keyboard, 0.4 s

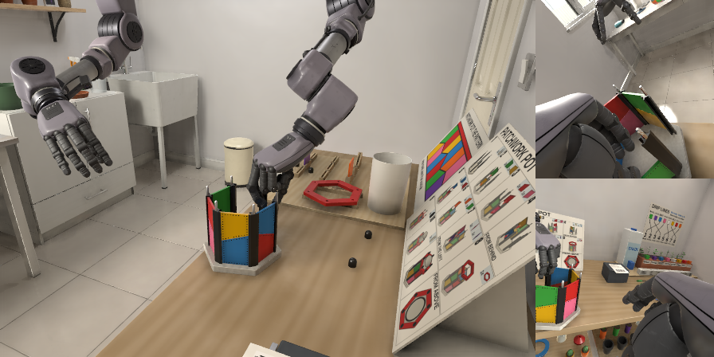R -324 243 647, 46 89 -1, 44 -24 -87, 96, tips 15 -12 123, 26 105 124, 5 106 125, -16 106 122, -40 102 103. L 11 309 630, -5 100 -3, 94 6 34, 17, tips 15 -31 124, 22 -63 125, 5 -63 125, -11 -40 65, -27 -38 58. Base. Camera 426, 1 39 92, 100 -2 0

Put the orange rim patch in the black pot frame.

L> r3
